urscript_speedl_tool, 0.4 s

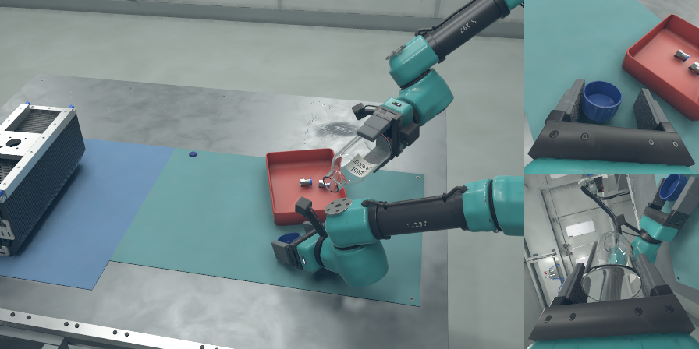R 178 672 946, -70 18 -70, 13 98 13, 70. L 35 856 895, -58 42 70, 77 0 64, 74. Camera 881, -2 61 79, 100 4 0

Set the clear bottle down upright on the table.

speedl(in_tool([0.000, 0.000, 0.000, 0.00, 0.00, 0.00]), a=5) # right
rq_move(93) # right
speedl(in_tool([0.032, 0.008, -0.079, -0.02, 0.01, -0.08]), a=5) # left
rq_move(28) # left
